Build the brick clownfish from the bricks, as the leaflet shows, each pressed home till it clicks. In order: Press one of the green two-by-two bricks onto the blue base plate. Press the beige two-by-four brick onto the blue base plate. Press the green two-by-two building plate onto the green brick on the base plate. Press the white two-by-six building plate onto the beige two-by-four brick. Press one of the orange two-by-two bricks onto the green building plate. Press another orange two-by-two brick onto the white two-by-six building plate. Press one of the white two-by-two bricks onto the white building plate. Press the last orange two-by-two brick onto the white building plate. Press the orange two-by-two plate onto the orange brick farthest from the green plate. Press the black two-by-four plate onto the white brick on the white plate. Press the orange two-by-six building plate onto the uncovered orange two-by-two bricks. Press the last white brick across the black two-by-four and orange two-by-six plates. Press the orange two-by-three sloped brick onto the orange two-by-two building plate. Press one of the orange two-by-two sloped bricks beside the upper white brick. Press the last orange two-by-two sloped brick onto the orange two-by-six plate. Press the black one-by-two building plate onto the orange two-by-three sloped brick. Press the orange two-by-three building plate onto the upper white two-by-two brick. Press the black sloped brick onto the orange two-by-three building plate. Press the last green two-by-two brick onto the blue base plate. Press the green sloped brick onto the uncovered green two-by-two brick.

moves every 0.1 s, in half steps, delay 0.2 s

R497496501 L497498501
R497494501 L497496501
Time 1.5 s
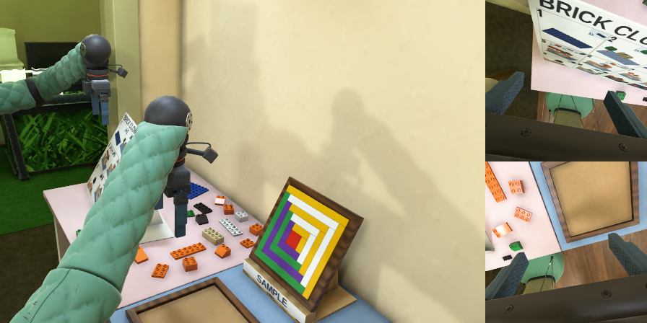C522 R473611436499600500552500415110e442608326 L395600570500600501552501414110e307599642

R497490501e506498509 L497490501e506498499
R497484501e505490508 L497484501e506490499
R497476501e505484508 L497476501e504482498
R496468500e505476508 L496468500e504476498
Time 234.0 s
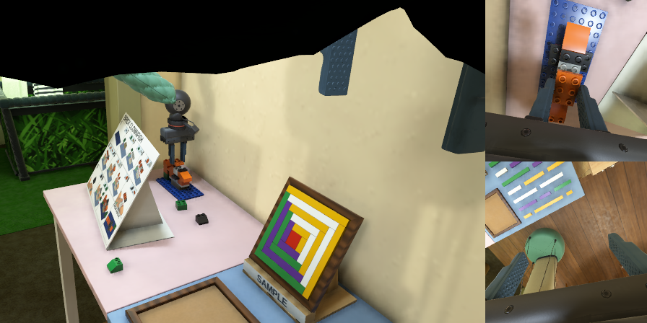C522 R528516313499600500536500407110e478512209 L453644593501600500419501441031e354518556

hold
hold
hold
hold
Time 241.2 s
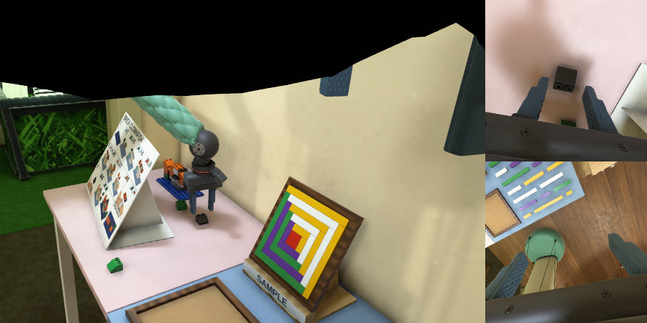C522 R528516312499600500536500407110e478513209 L482657532501600500413501451048e381527550

L497498501
hold
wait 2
L497508501
L499520502
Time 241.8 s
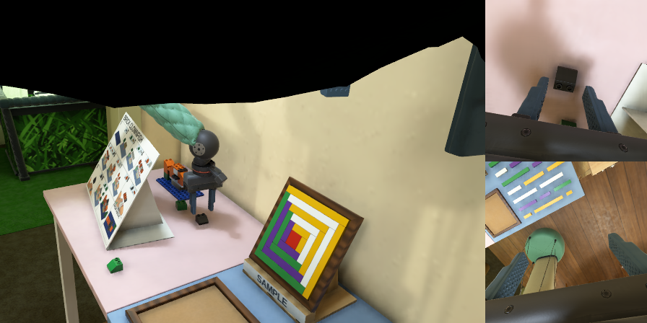C522 R529516312499600500536500407110e478513209 L482657532501600500413501451048e381527550

L499530502
L500530500
L496524499
L497514501
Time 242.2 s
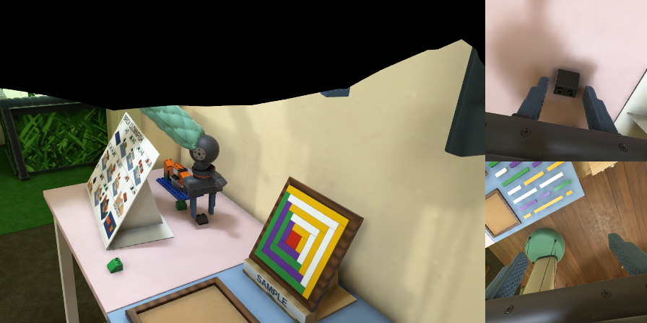C522 R529516312499600500536500407110e478513209 L482662533501600500413501451048e382530549

hold
hold
L498498499500500500460
L498498499500500500460
L498498499500500500460
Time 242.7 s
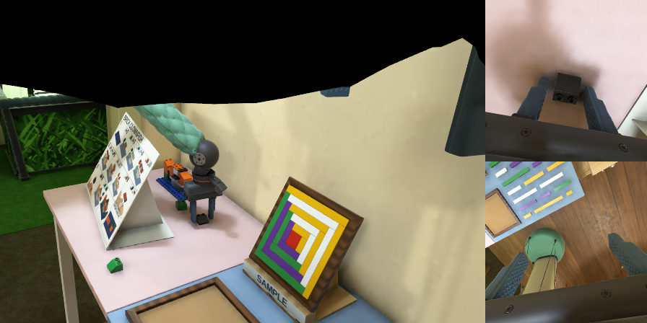C522 R529516312499600500536500407110e478513209 L482665533501600500413501451048e383532548

L497498501500500500461
hold
hold
hold
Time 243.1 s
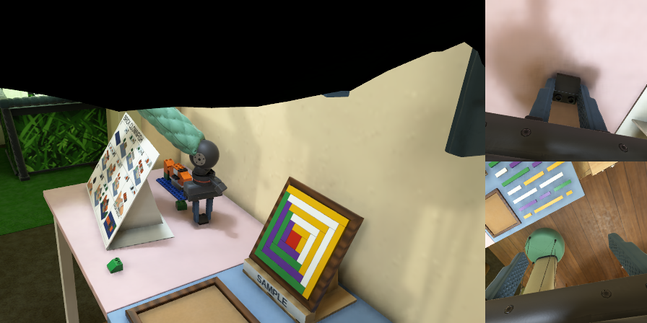C522 R529516312499600500536500407110e478513209 L482665533501600500413501451030e383532548

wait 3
L496484500
L493470506
L485454526e490476509
L474444548500498500500
L464440574500496500500
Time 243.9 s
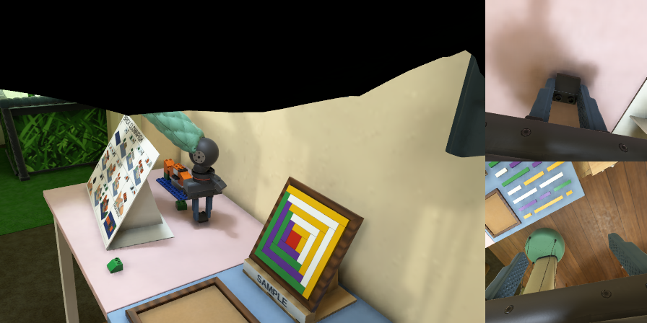C522 R529516313499600500536500407110e478513209 L482663533501600500413501451030e382530549

L458444589500494500500
L456452594500494500500e458478513
L456458592500494500500e461480510
L457458591500494500500e468482509
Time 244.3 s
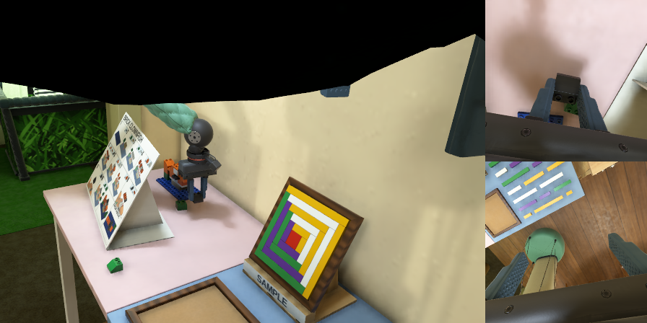C522 R528516312499600500536500407110e478513209 L475652547501600500414501449030e371523553

L455460590500492500500e465486507
L456460592500492500500e472486506
L454462594500494500500
L458470589500496500500
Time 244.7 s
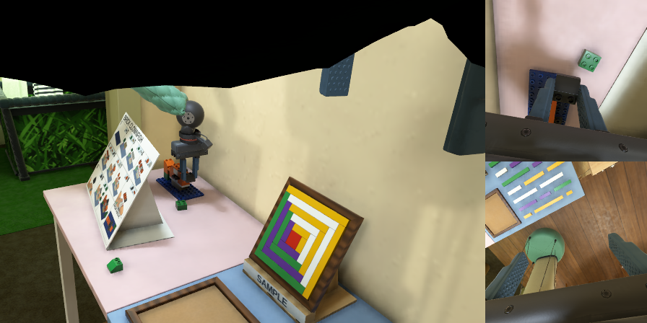C522 R529516313499600500536500407110e478513209 L467643566501600500416501445030e361518556

L460478583502496501500
L471496562
L479508541502498501500
L488518519
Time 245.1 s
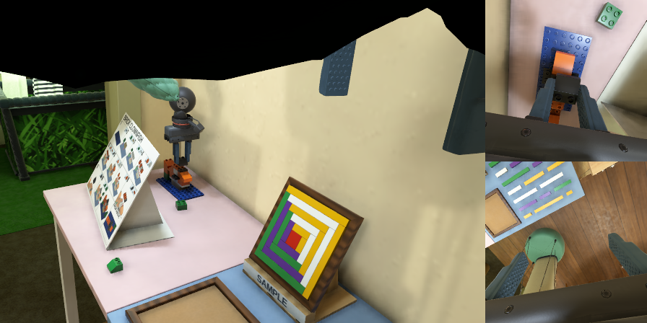C522 R528516313499600500536500407110e478512209 L458638584501600500418501442030e353516557

L495516507
L501508498
L499500497
hold
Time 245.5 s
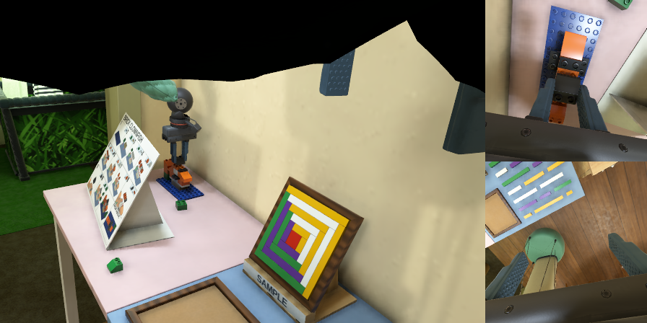C522 R529516313499600500536500407110e478513209 L455641590501600500419501442030e354518556

hold
hold
hold
L500496496
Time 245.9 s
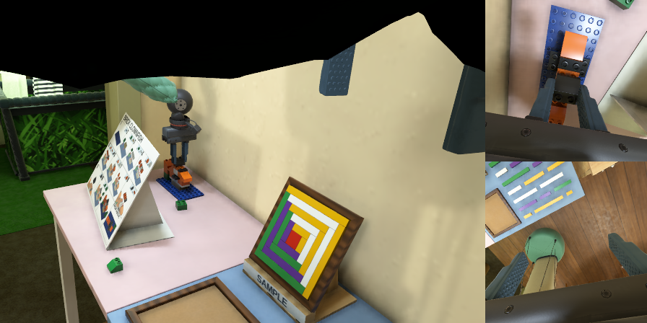C522 R528516313499600500536500407110e478512209 L455642590501600500419501441030e354518556

L500494496
hold
hold
L499496497
hold
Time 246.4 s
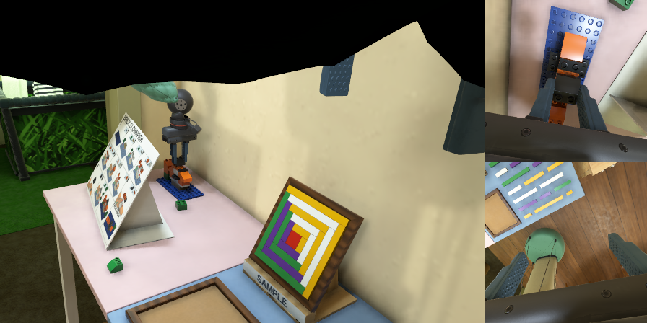C522 R528516313499600500536500407110e478512209 L456641590501600500419501441030e354518556

L499498497
L499502497e520506497
L499506497e525504497
L501506498
L501502498
hold
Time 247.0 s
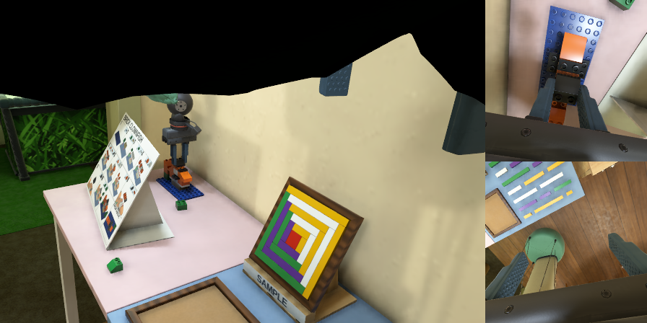C522 R528516313499600500536500407110e478513209 L456643590501600500419501442030e355518556

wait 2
L499498497
L499502497
L499506497
L499510497
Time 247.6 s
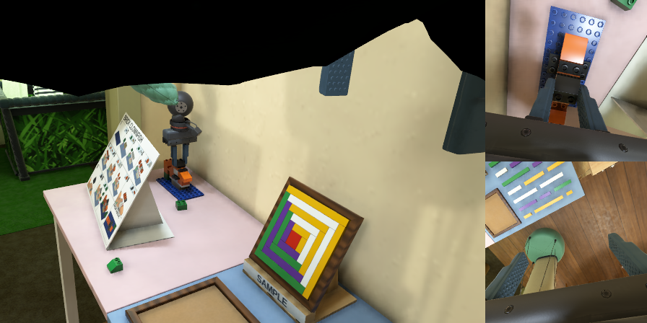C522 R528516313499600500536500407110e478513209 L456643590501600500419501441030e355518556

L499512497
L499514497498500499500
hold
hold
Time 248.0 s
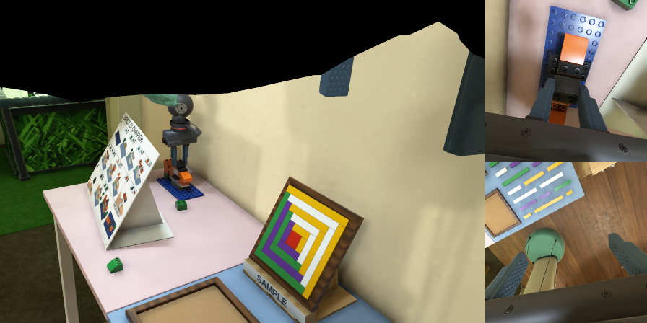C522 R528516313499600500536500407110e478513209 L456644590501600500419501441030e356519556

L499506497
L499500497
hold
hold
hold
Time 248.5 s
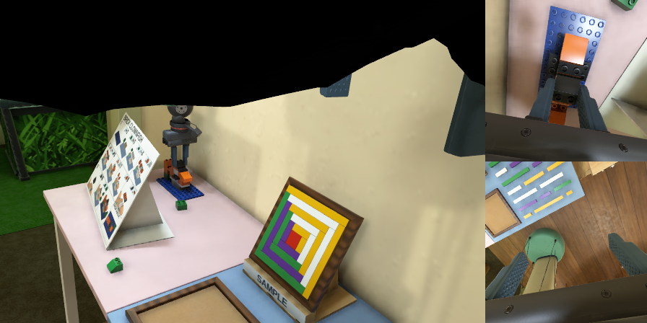C522 R529516313499600500536500407110e478513210 L456644590501600500419501441030e356519556

L499496497500500500500
hold
hold
hold
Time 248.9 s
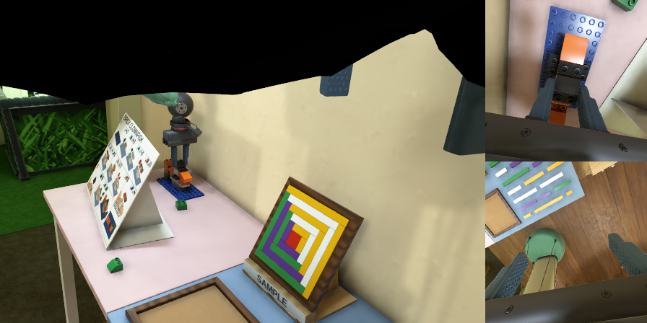C522 R528516313499600500536500407110e478513209 L456644590501600500419501441030e356519556

L496496499500500500515
hold
hold
hold
hold
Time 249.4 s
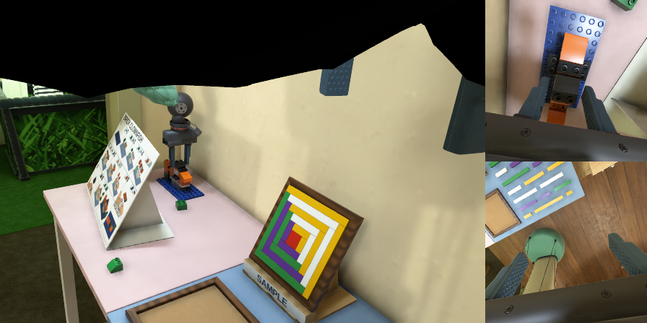C522 R528516313499600500536500407110e478513209 L456644590501600500419501441045e355519556

L499486497
L499474497
L500464489500496500505
L501464477499488502500
L506474457499474504497
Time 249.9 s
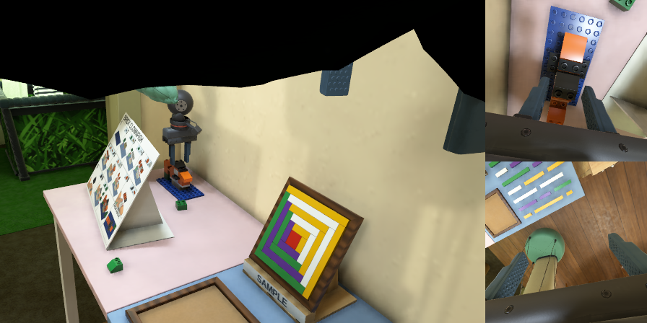C522 R529516313499600500536500407110e478513209 L456642590501600500419501441045e355518556

L511490440499458508500
L514504432498446510500e543508496
L514514432499438513500e554510494
L513516436500434515500
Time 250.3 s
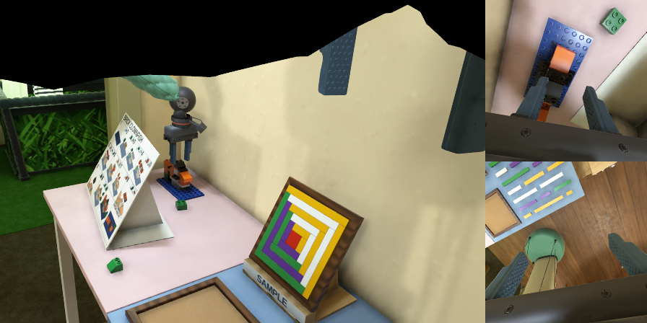C522 R528515313499600500536500407110e478513209 L458638580497600499434497425047e354516557

L511518440500432515500
L507520445502434516500
L507522445505436515500
L508528443507436516500e564522487
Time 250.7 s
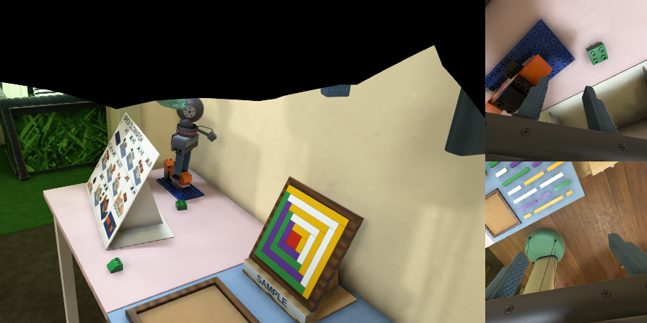C522 R529516313499600500537500407110e478513209 L461642568488599496476493403047e361518556

L510538444507436516500
L509542452507446516500
L504542463506460511500
L503534477504476506500
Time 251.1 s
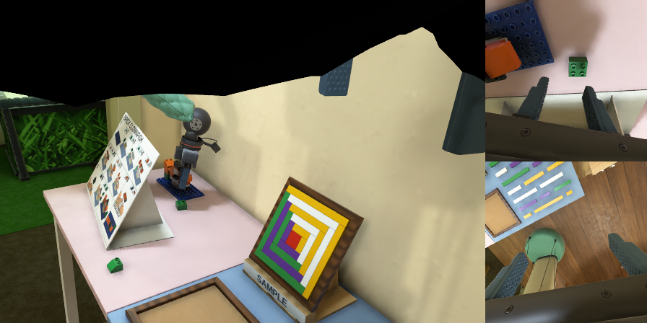C522 R528516313499600500536500407110e478513209 L463649556480598493521497402047e370521554

L497526490503486503500
L497514497
L496504499500498500500
hold
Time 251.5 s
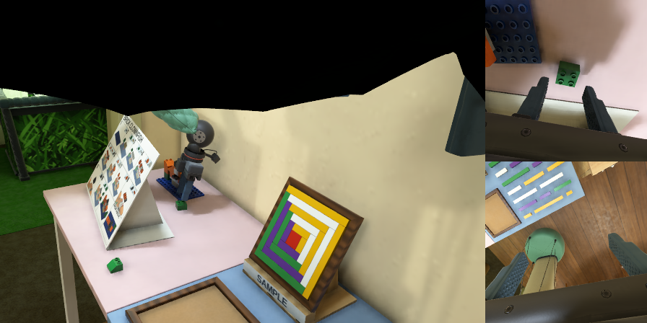C522 R529516313499600500536500407110e478513209 L463657552476597492537501407047e375526552

hold
hold
hold
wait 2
L497496501
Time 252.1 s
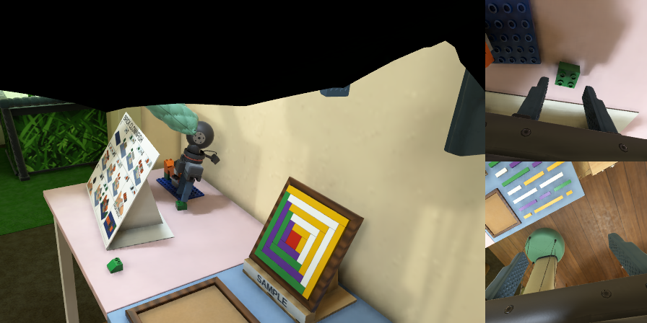C522 R529516313499600500536500407110e478513209 L463657552476597492537501407047e375527551

hold
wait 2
L499508497
L501518498
L501528498
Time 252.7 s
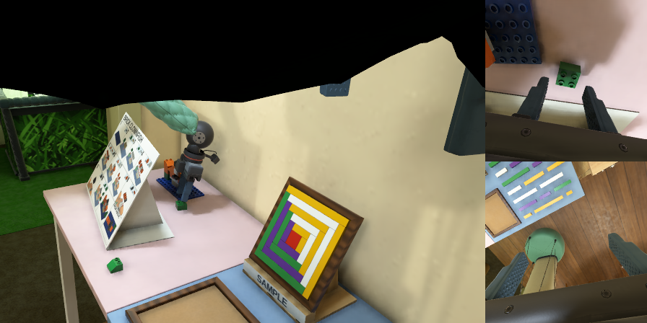C522 R528516313499600500536500407110e478513209 L463657553476597492537501407047e375527552

L498528499
L496524499e529518488
L498514499
hold
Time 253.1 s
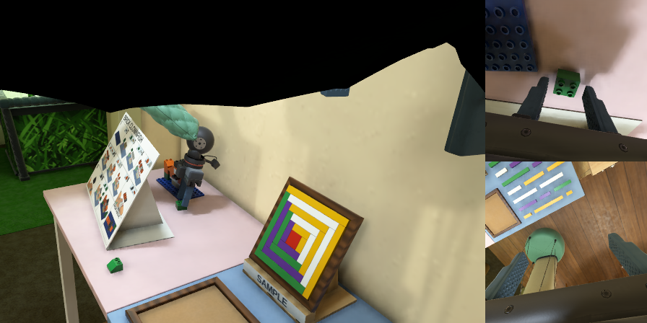C522 R529516313499600500536500407110e478513209 L464662552476597492537501407047e377530550

hold
hold
L498496499500500500460
L498498499500500500460
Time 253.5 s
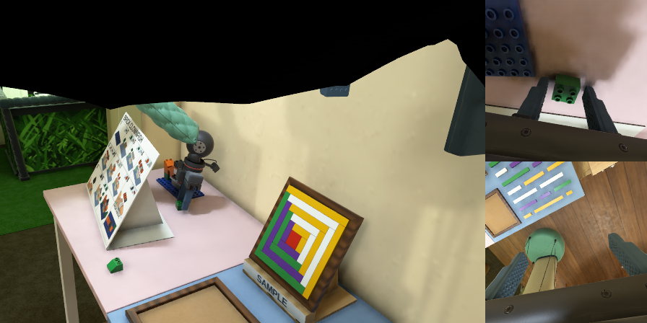C522 R529516313499600500536500407110e478513209 L464664552476597492537501407047e379530550

L498498499500500500460
L498498499500500500469
hold
hold
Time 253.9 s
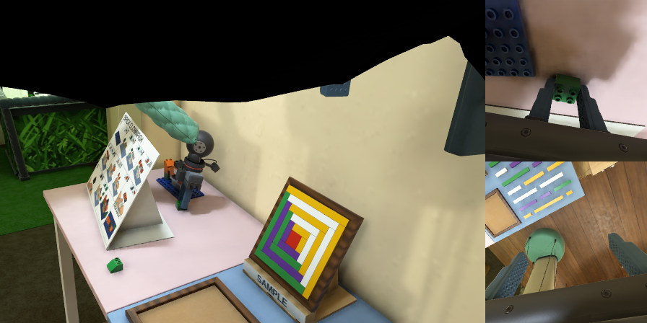C522 R529516313499600500536500407110e478513209 L464664552476597492537501407030e379530550

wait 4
L497484501500502500500
L500468504501508498500
L507454516500524496500
L513448527500540496500
L518448535500554494500
L518452540500564494500e517480500
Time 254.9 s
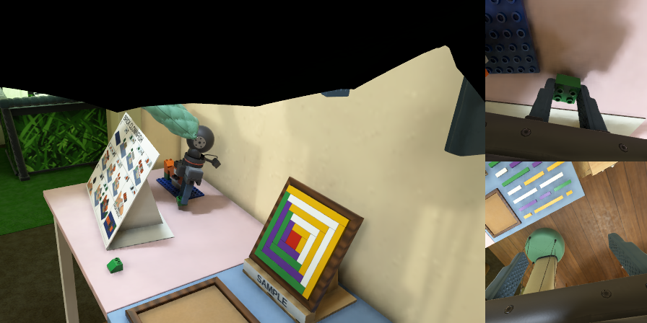C522 R529516313499600500536500407110e478513209 L464661553477597493533501406030e377528551

L520458542501570496500e522480498
L522462541503570497500e525486497
L519468538503570499500e523492496
L520466541502570501500
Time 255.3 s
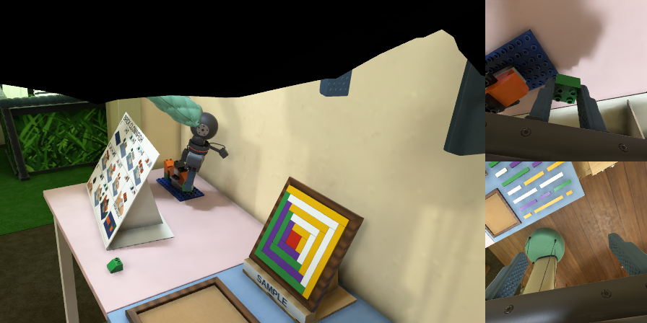C522 R528516313499600500536500407110e478513209 L468650562480598503487500401030e377522552

L520468542503564503500
L520472542505558504500
L519484538505548504500
L516504530503538503500
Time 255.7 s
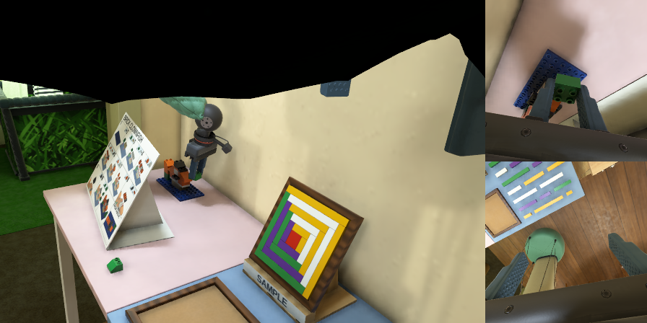C522 R529516313499600500536500407110e478513209 L473644571483598513442501419030e378519552

L509532516503526503500e541524484
L502556505502518501500e544532481
L499568497502510501500
L499564497
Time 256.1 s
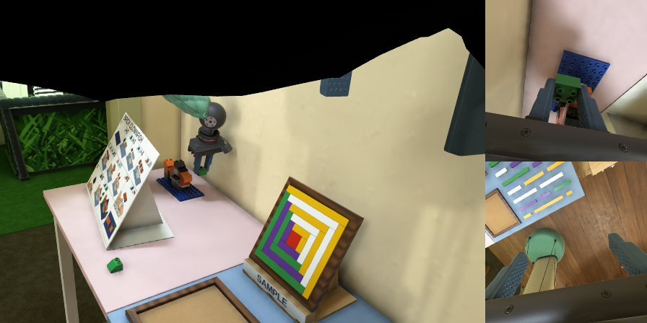C522 R528516313499600500536500407110e478513209 L476644577485597519422501437030e381520551

L497550497
L498530499
hold
hold
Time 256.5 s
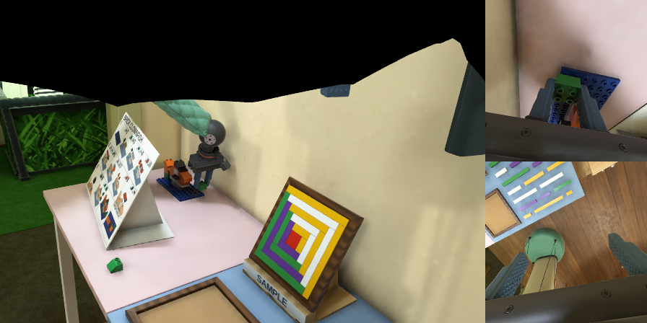C522 R529516313499600500536500407110e478513209 L476658577485597521419500442030e386527548

L498496499
hold
L498498499
L493498501
